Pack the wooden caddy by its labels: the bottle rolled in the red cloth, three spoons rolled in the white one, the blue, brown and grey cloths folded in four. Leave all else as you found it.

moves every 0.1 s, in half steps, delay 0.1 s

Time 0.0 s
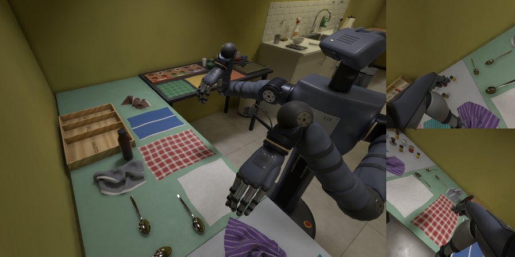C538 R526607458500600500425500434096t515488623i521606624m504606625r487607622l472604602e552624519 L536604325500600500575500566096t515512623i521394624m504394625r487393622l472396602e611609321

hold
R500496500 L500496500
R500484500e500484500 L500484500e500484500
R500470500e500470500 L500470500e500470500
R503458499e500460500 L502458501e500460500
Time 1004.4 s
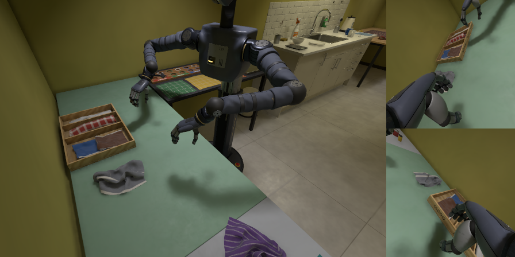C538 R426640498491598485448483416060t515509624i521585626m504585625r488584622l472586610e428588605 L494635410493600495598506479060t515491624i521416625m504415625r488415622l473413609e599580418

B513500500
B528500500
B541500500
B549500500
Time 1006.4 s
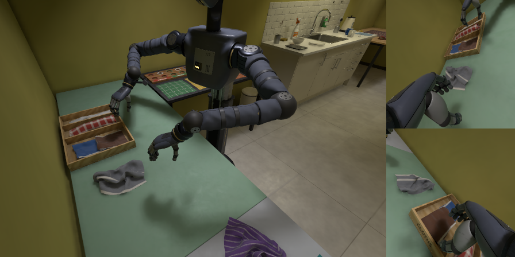C538 R406640473491598485448483417060t515509624i521585626m504585625r488584622l472586610e408588580 L474635385493600495598506479060t514496624i522421626m504421627r486421623l471416609e578580393

Li500505501m500505501r500508500l501505500
Li500505501m500506501r501508500l501504500
Li500505500m500506500r501508500l501504500
Li499505500m500507499r501508499
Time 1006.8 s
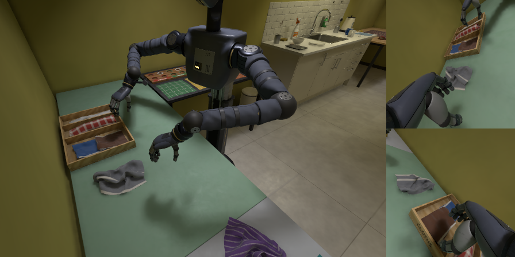C538 R406640473491598485448483417060t515509624i521585626m504585625r488584622l472586610e408588580 L474635386493600495598506479055t514497624i523426627m503427628r485429624l472422609e578580393

Li499505500m500508499r501508499
Li499505500m500507499r501508499
Li500505500m501507499r501508499
Li500506500m501507499r501506499
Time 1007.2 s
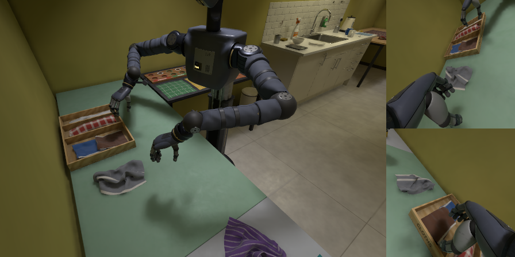C538 R406640473491598485448483417060t515509624i521585626m504585625r488584622l472586610e408588580 L474635386493600495598506479046t514497624i522434627m503437627r487441623l472424609e578580393

L498502499i500506499m501507498
L491508500i499507499m500505499
L484516501501502498500i499507498
L473526500503504499500i499505499
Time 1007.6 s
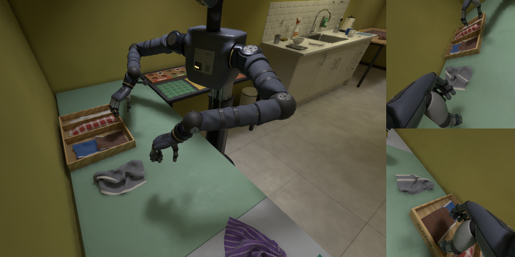C538 R406640473491598485448483417060t515509624i521585626m504585625r488584622l472586610e408588580 L473637385493600495598506479039t514497624i521441626m504444625r488444622l472424609e576581393

L467534499503504499500
L465538498504504497500
L465538498504504497500
L467540499503504499500
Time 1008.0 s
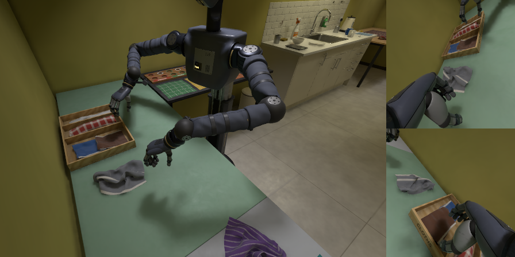C538 R406640473491598485448483417060t515509624i521585626m504585625r488584622l472586610e408588580 L466644385494600498597505476037t514497624i521444625m504444625r488444622l472424609e566586394

L469540499503504499500
L469540499503504499500
L469540499503504499500
L470540498503504499500
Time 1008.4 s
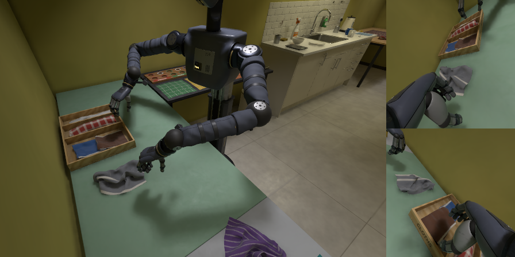C538 R406640473491598485448483417060t515509624i521585626m504585625r488584622l472586610e408588580 L458653385496600501596505472037t514497624i521444625m504444625r488444622l472424609e556592396

L471542499501504498500
L472542501501504498500
L473542500503504499500e451518520
L476540499503504499500e454514519
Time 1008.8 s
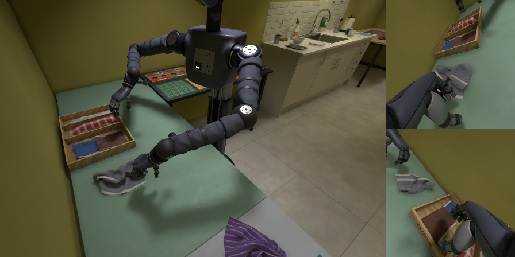C538 R406640473491598485448483417060t515509624i521585626m504585625r488584622l472586610e408588580 L451664385497600504595504469037t514497624i521444625m504444625r488444622l472424609e546597400

L479534501
L486526502500502500500
L491518500500502500500
L497510501
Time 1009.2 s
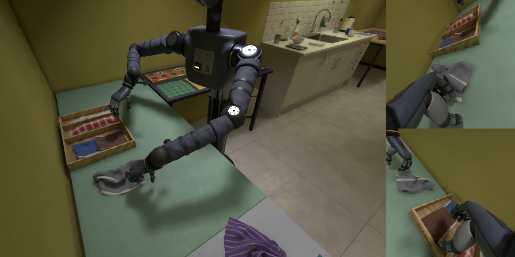C538 R406640473491598485448483417060t515509624i521585626m504585625r488584622l472586610e408588580 L448669385497600505594504467037t514497624i521444625m504444625r488444622l472424609e539600404

hold
hold
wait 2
L499498497
hold
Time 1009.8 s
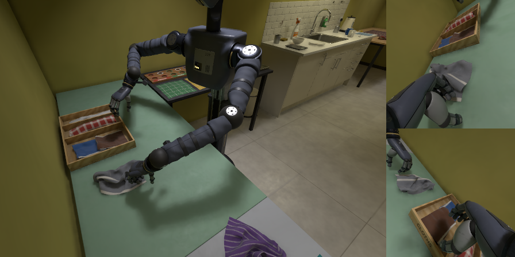C538 R406640473491598485448483417060t515509624i521585626m504585625r488584622l472586610e408588580 L448670385498600504594504467037t514497624i521444625m504444625r488444622l472424609e539600404

hold
hold
L500502500499500497500
L499506502
L496512503498500495500
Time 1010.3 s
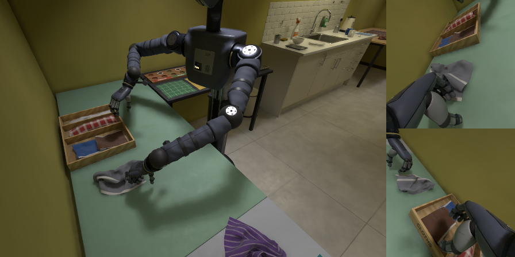C538 R406640473491598485448483417060t515509624i521585626m504585625r488584622l472586610e408588580 L448670385499600504594502467037t514497624i521444625m504444625r488444622l472424609e538600404

L495514504497500492500
L495512504497500492500
L495512504498500495500
L495510504498500495500
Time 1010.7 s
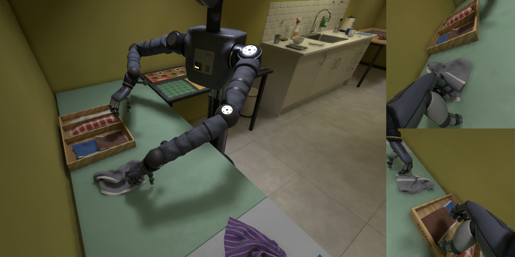C538 R406640473491598485448483417060t515509624i521585626m504585625r488584622l472586610e408588580 L447673386504600503594497467037t514497624i521444625m504444625r488444622l472424609e534600406

L495510506498500495500
L491506504
L491504504
L493504505
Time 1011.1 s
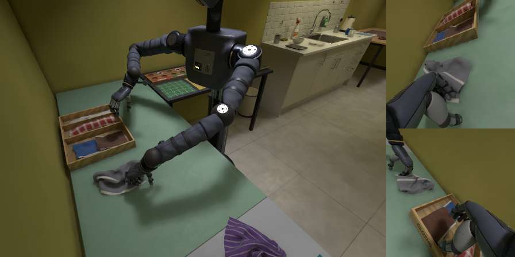C538 R406640473491598485448483417060t515509624i521585626m504585625r488584622l472586610e408588580 L445675386507600502594494467037t514497624i521444625m504444625r488444622l472424609e530600408

L496502503
L497500501
hold
hold
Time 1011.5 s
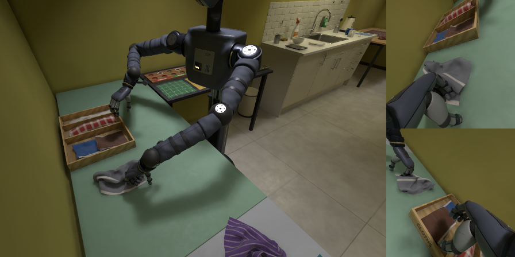C538 R406640473491598485448483417060t515509624i521585626m504585625r488584622l472586610e408588580 L444676387507600502594494467037t514497624i521444625m504445625r488444622l472424609e529600409

hold
L500502500
L500504500
L500504500
L502506501
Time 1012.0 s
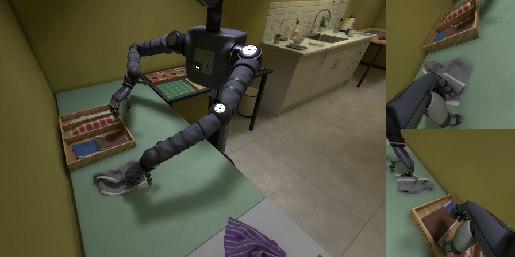C538 R406640473491598485448483417060t515509624i521585626m504585625r488584622l472586610e408588580 L444676387506600502594495467037t514497624i521445625m504445625r488444622l472424609e529600409

L502506501
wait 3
L507506499
L516506495500498500500
L527506492500496500500
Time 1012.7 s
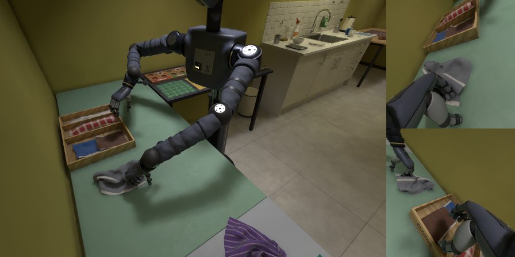C538 R406640473491598485448483417060t515509624i521585626m504585625r488584622l472586610e408588580 L445676387506600502595495468036t514497624i521445625m504446625r488444622l472424609e531601408

L536506487500494500500
L542506488501494498500
L545506492501494498500
L544508494500492500500
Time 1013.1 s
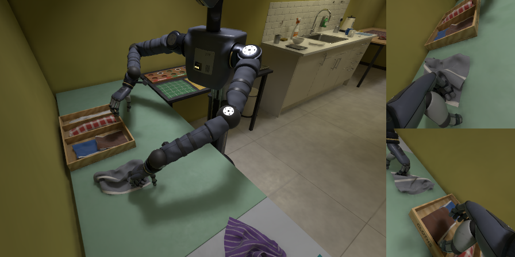C538 R406640473491598485448483417060t515509624i521585626m504585625r488584622l472586610e408588580 L452676385506600502596495471036t514497624i521445625m504446625r488444622l472424609e541601404

L543508495500492500500
L544508498501492498500
L544508498501492498500
L545508501501492498500
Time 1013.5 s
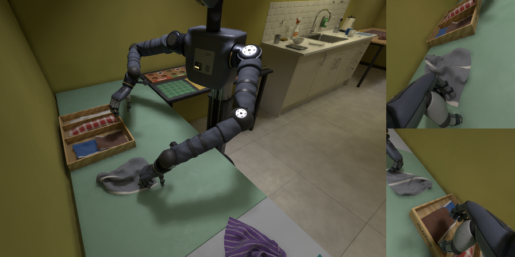C538 R406640473491598485448482417060t515509624i521585626m504585625r488584622l472586610e408588580 L462676384505600503597495478036t514497624i521445625m504446625r488444622l472424609e552600400

L546508503501490498500
L547508504501490498500
L546508506499490497500
L545508510501490498500
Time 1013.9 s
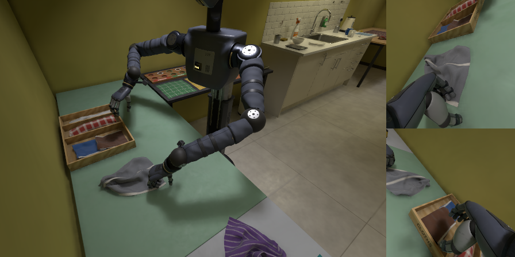C538 R406640473491598485448483417060t515509624i521585626m504585625r488584622l472586610e408588580 L470676385505600503599495484036t514497624i521445625m504446625r488444622l472424609e563599398

L544508512501490498500
L543508513501488498500
L541508517501488498500
L540508519500488500500
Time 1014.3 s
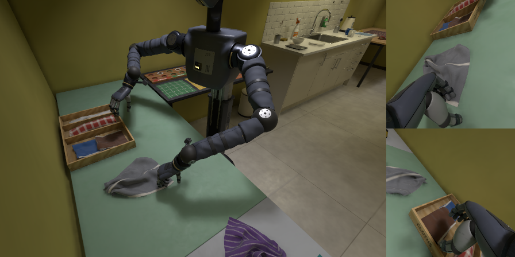C538 R406640473491598485448483417060t515509624i521585626m504585625r488584622l472586610e408588580 L478676388505600503600495493036t514497624i521445625m504446625r488444622l472424609e573597397

L540508519501488498500
L540508519501488498500
L539508520501488498500
L537508519501488498500
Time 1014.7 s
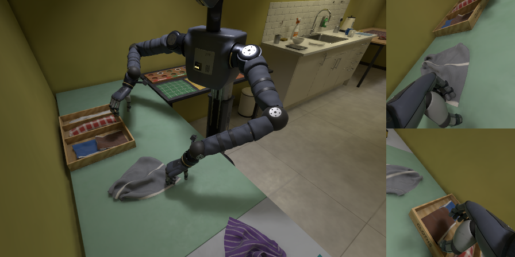C538 R406640473491598485448483417060t515509624i521585626m504585625r488584622l472586610e408588580 L487676392504600504600495503036t514497624i521445625m504446625r488444622l472424609e581596398

L535508519501490498500
L530506516501492498500
L520508513501494498500
L514508507501496498500
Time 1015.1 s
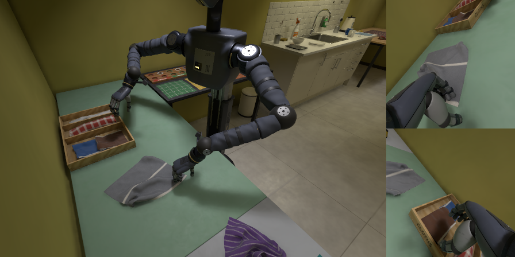C538 R406640473491598485448483417060t515509624i521585626m504585625r488584622l472586610e408588580 L492676395504600504599495509036t514497624i521445625m504446625r488444622l472424609e587595399

hold
hold
hold
Rt500497500r500499500
Rt499490501i501492500m499494501r499492500l498499500
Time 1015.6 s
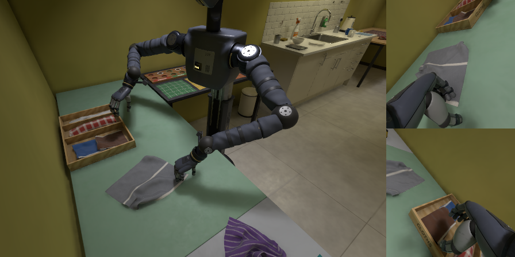C538 R406640473491598485448483417062t514508624i521584626m504585625r488584622l472586610e408588580 L493676396504600504599495510036t514497624i521445625m504446625r488444622l472424609e588595399

Ri502496502m498496502r497495502
Rt499491500i502496501m499496502r497496502l499499500
Rt499494499i501496501m499495502r499495501l500498500
Ri500496501r500493500l500497500
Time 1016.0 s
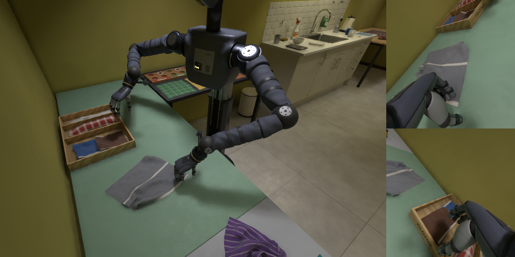C538 R406640473491598485448483417067t513497625i523579627m503579628r485578624l471585610e408588580 L493676396504600504599495510036t514497624i521445625m504446625r488444622l472424609e588595399

Ri500496501m500494501r501493500
Ri500495501m501493500r501493500l501497500
Ri500493500m501493500r501493500l501497500
Ri499492499m500492499r501493499l501497500
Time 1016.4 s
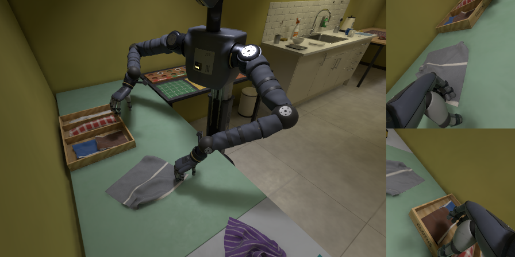C538 R406640473491598485448483417061t513495624i523572628m503571628r486568624l471581610e408588580 L493676396504600504599495510036t514497624i521445625m504446625r488444622l472424609e588595399

Ri499491499m500492499r501493499l501497500
Ri499492499m500492498r501493499
Ri499493499m501492498r501493499l501498500
Ri499492498m501493498r500495499
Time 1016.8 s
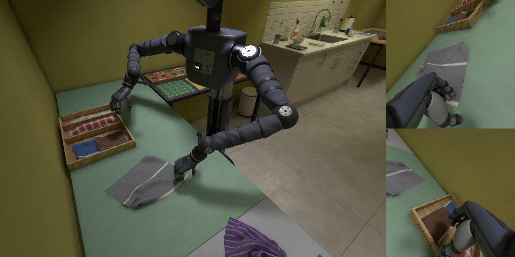C538 R406640473491598485448483417051t513495624i521562627m504561627r487559623l472578610e408588580 L493676396504600504599495510036t514497624i521445625m504446625r488444622l472424609e588595399

Rm500495499r500497499
Ri500496499
R499500497
hold
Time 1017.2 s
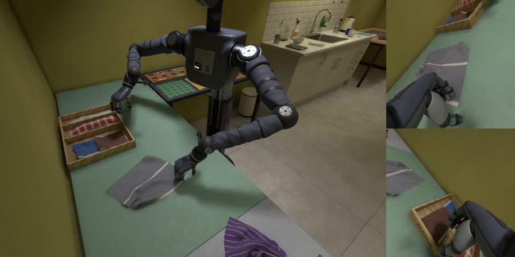C538 R406640473491598485448483417046t513495624i521556625m504556626r487557622l472577610e408588580 L493676396504600504599495510036t514497624i521445625m504446625r488444622l472424609e588595399

hold
hold
R512504490503498499500
R523508478505496498500
R533512467506492497500
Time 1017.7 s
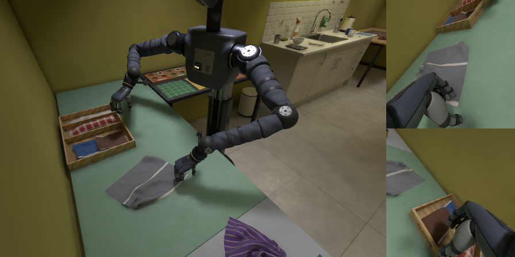C538 R408640471491599486448484416046t513495624i521556625m504556626r487557622l472577610e408591577 L493676396504600504599495510036t514497624i521445625m504446625r488444622l472424609e588595399

R544516460508490497500
R547516457510490498500
R546516456509490496500
R544518455509490496500
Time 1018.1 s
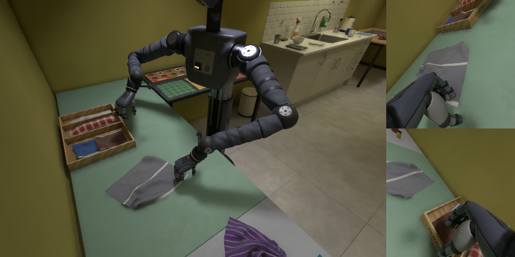C538 R417643463494600492454490412046t513495624i521556625m504556626r487557622l472577610e408601565 L493676396504600504599495510036t514497624i521445625m504446625r488444622l472424609e588595399

R543520452511492497500
R543520452511490497500
R541518452508490497500
R540520453508490497500e508520437
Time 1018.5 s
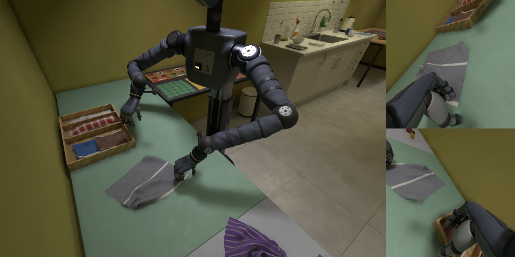C538 R427648453498600500461499408046t513495624i521556625m504556626r487557622l472577610e409609550 L493676396504600504599495510036t514497624i521445625m504446624r488444622l472424609e588595399

R538520452509490496500e509516435
R538520448509490496500e515516433
R539520446509490496500
R540520444509490496500
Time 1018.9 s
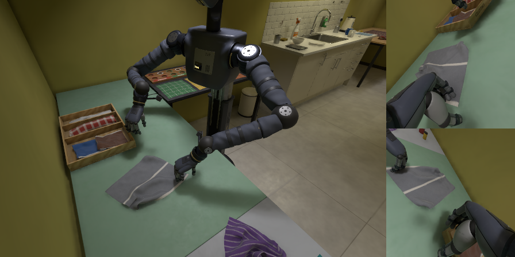C538 R436652442500600506468506405046t513495624i521556625m504556626r487557622l472577610e412613535 L493676396504600504599495510036t514497624i521445625m504446624r488444622l472424609e588595399

R540520444508490497500
R539520443508492497500
R538522445509490496500
R536524449509490496500
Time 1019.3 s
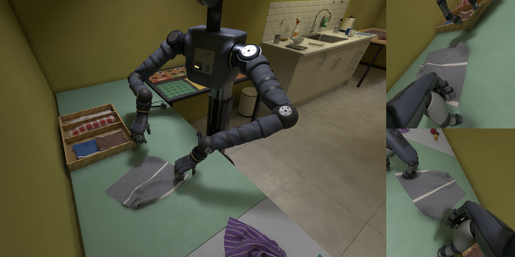C538 R446658429503599515477515404046t513495624i521556625m504556626r487557622l472577610e418615519 L493676396504600504599495510036t514497624i521445625m504446624r488444622l472424609e588595399

R534528452508490497500
R528530458508490497500
R521532464508492497500
R514538469
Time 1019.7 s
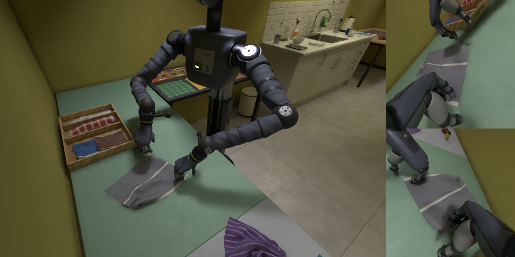C538 R452664420504597522484523404046t513495624i521556625m504556626r487557622l472577610e425616508 L493676396504600504599495510036t514497624i521445625m504446624r488444622l472424609e588595399

R508540477
R503534486
R499524488
R499514493
